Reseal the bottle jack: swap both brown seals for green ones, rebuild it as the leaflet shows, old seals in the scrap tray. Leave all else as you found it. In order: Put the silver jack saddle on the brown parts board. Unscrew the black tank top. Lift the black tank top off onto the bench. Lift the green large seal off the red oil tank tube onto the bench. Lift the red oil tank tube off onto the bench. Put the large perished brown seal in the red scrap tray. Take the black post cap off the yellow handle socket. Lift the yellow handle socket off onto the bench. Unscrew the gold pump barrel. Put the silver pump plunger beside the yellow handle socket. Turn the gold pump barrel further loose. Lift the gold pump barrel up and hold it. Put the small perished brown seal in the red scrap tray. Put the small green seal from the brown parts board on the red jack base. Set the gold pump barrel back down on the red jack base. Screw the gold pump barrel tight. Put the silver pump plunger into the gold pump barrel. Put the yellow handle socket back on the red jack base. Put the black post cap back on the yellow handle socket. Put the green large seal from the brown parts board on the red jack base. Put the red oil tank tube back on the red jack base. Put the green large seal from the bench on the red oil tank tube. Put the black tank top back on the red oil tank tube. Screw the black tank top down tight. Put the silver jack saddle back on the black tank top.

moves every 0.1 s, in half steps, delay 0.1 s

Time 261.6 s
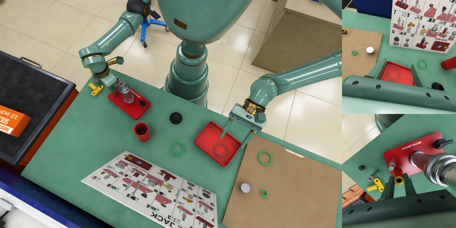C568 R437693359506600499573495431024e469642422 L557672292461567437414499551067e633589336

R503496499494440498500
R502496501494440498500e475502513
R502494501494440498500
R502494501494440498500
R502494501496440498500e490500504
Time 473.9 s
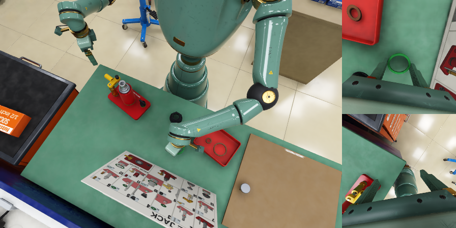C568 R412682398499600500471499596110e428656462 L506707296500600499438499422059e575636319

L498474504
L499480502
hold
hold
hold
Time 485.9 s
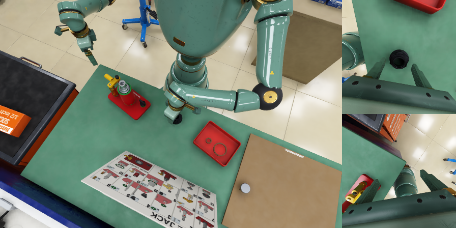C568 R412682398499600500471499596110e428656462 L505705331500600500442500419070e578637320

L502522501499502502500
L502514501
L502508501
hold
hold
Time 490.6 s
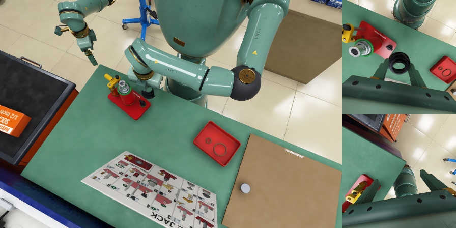C568 R412682398499600500471499596110e427656462 L478666337501600500597499474051e547609315

L466488514500464500500
L466488514500462500500
L466488514499462502500
L467488512499464502500
L466488514500464500500
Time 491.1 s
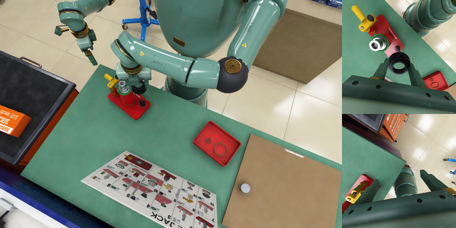C568 R412682398499600500471499596110e427656462 L470663340501600500600499508051e538605319

L466488514500462500500
L465490516499462502500
L465490516499464502500
L469492517500464500500e466456525
L472494514502464501500e465416531
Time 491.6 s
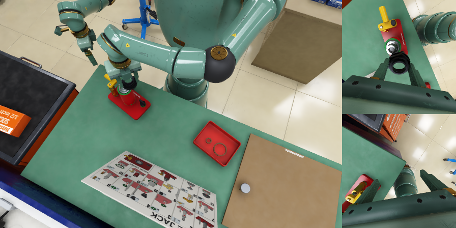C568 R412682398499600500471499596110e427656462 L462661344500600500591500541051e530601324

L476496510500462500500e467400538
L482498508499462502500e467404549
L484500506499464502500e469420554
L486498503499470502500e473442549
L488498504500478500500e480468537
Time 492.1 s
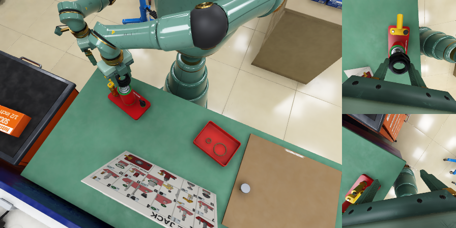C568 R412682398499600500471499596110e428656462 L457661348500600500572500569051e520579336

L493496501500488500500
hold
hold
hold
hold
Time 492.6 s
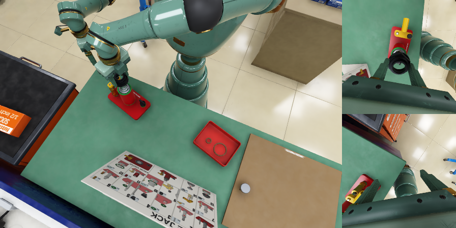C568 R412682398499600500471499596110e427656462 L456661348500600500565500576051e518575340

hold
hold
L502498501
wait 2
L502502501
L500504500
L500510500
L500512500
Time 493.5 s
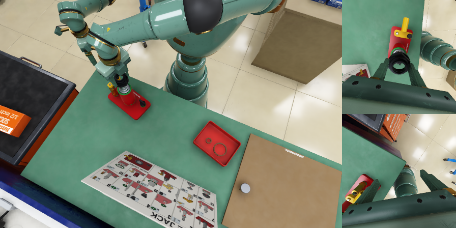C568 R412682398499600500471499596110e428656462 L456662348500600500565500576051e518575340

L502516501
L502516501
L500516500
L500514500
L500512500
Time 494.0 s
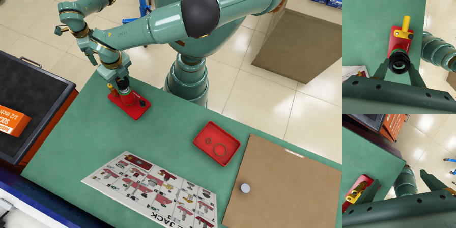C568 R412682398499600500471499596110e428656462 L456667348500600500565499576051e517578340

L500510500
hold
hold
hold
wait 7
L503500499
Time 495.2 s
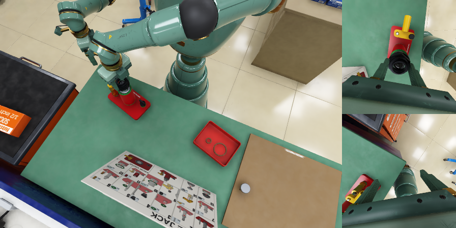C568 R412682398499600500471499596110e428656462 L456669348500600500565500576051e516580340

L503502499
L503504499
L503504499
L503504499
L502506501
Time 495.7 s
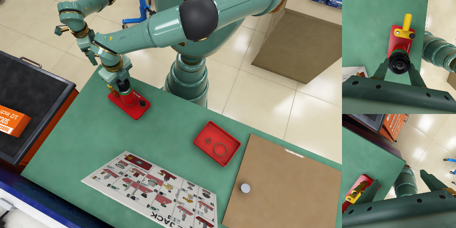C568 R412682398499600500471500596110e428656462 L456670347500600501565499576051e516581340

L502508501
L500508500
L499506502
L501504503
L502502501
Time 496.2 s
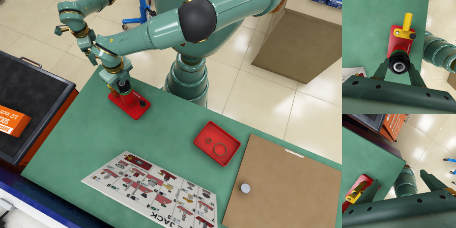C568 R412682398499600500471500596110e428656462 L456672348500600500565499576051e516582340

hold
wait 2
L500498500
L500500500
L502502501
L502504501
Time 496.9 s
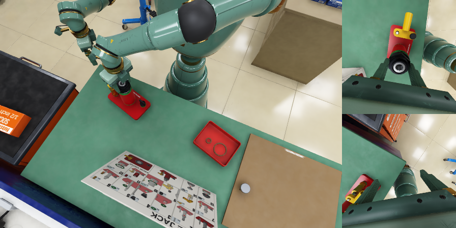C568 R412682398499600500471500596110e428656462 L456673347500600500565499576051e516582340

L502504501
L500504500
L500504500
L502504501
L502502501
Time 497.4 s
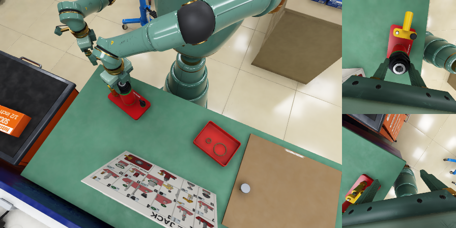C568 R412682398499600500471500596110e428656462 L456674348500600500565500576051e515584340

L502502501
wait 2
L502502501500514500500
L502504501500530500500e501504498
L502504501500550500500
L502506501500564500500
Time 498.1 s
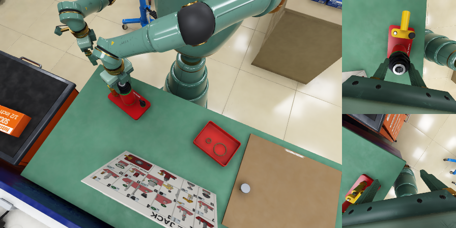C568 R412682398499600500471500596110e428656462 L456675347500600500572500569051e516584340

L502506501500572500500e510532480
L502506501500574500500
L502506501500574500500
L502506501500574500500
L503506503500574500500
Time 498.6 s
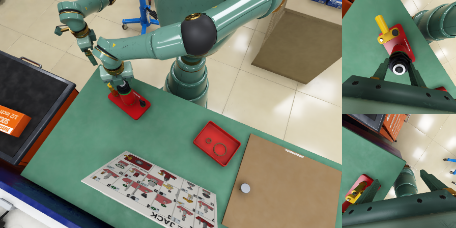C568 R412682398499600500471500596110e428656462 L453675346500600500599500515051e518590336

L503506503500572500500
L503506503500574500500
L503506503500574500500
L503504503500574500500
L505504504500574500500
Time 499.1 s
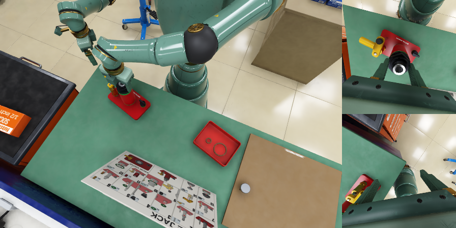C568 R412682398499600500471500596110e428656462 L451675347500600500588500452051e519595334

L505504504500572500500
L505504504501572498500
L505504504501574498500
L505504504501574498500
L505504504501574498500
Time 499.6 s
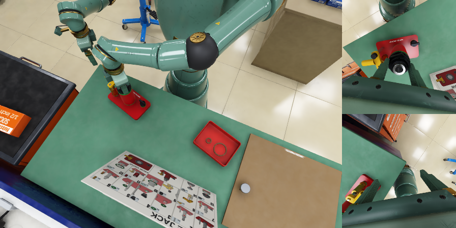C568 R412682398499600500471500596110e428656462 L449675349500600500540500408051e520600332

L506504502501574498500
L506504502501574498500
L506504502500574500500
L506504502500572500500
L506504502500572500500
